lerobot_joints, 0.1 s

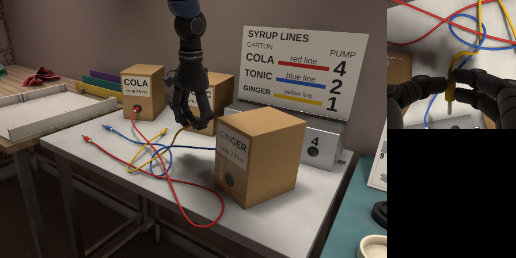R joints 117 20 -115 107 -68 17 82, 726 -13 978, 4 1 -100, -7 100 0, 6, tips 0 -17 159, 15 9 161, -15 14 160. Torso joints 629. Base. Camera 312 -643 1295, 51 76 -40, 84 -55 2
{"j1.pos": 117.4, "j2.pos": 20.2, "j3.pos": -114.8, "j4.pos": 107.4, "j5.pos": -67.9, "j6.pos": 17.4, "j7.pos": 81.6, "grip.pos": 4, "thumb_x.pos": 0.0, "thumb_y.pos": -17.1, "thumb_z.pos": 158.7, "index_x.pos": 15.2, "index_y.pos": 8.8, "index_z.pos": 160.9, "middle_x.pos": -15.2, "middle_y.pos": 14.4, "middle_z.pos": 159.7, "t1.pos": 629.3, "forward.pos": 0.0, "left.pos": 0.0, "turn_left.pos": 0.0}

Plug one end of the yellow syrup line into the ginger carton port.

{"j1.pos": 117.8, "j2.pos": 24.9, "j3.pos": -114.8, "j4.pos": 114.0, "j5.pos": -68.9, "j6.pos": 16.4, "j7.pos": 87.3, "grip.pos": 0, "thumb_x.pos": 0.0, "thumb_y.pos": -4.3, "thumb_z.pos": 151.2, "index_x.pos": 15.2, "index_y.pos": -3.2, "index_z.pos": 153.9, "middle_x.pos": -15.2, "middle_y.pos": 4.4, "middle_z.pos": 154.9, "t1.pos": 629.8, "forward.pos": 0.0, "left.pos": -0.1, "turn_left.pos": 0.0}
